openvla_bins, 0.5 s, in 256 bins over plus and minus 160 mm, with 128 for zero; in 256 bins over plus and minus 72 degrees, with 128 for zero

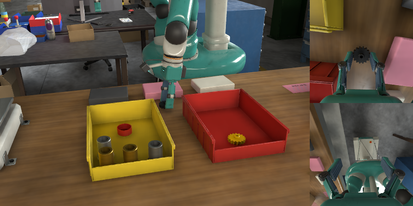R -255 -416 1404, 4 90 43, -19 -42 89, 96. L 40 -6 1069, -11 91 39, -27 -41 87, 45. Camera 484, -3 -90 -43

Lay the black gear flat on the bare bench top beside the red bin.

128 128 128 128 128 128 255 129 135 132 128 127 128 106
